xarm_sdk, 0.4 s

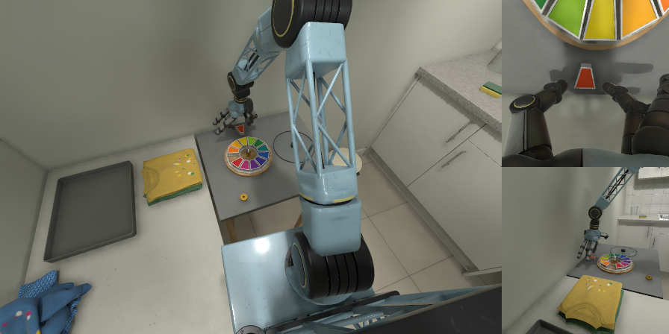R 788 52 55, 14 1 -99, -6 100 0, 63, tips 0 -45 176, 30 125 157, 0 42 178, -30 125 157. Camera 10 187 825, 55 -13 -83, -23 -97 0
arm.set_servo_cartesian([787.7, 51.8, 54.7, 179.9, 7.9, -176.3])
arm.set_gripper_position(352)
arm.move_thumb(0.0, -44.5, 176.3)
arm.move_index(30.3, 124.6, 156.7)
arm.move_middle(0.0, 41.8, 178.4)
arm.move_ring(-30.3, 124.6, 156.8)

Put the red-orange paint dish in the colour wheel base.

arm.set_servo_cartesian([786.3, 53.1, 47.4, 179.9, 7.9, -176.3])
arm.set_gripper_position(348)
arm.move_thumb(0.0, -44.9, 176.3)
arm.move_middle(0.0, 41.5, 178.4)
arm.move_ring(-30.3, 124.1, 157.3)
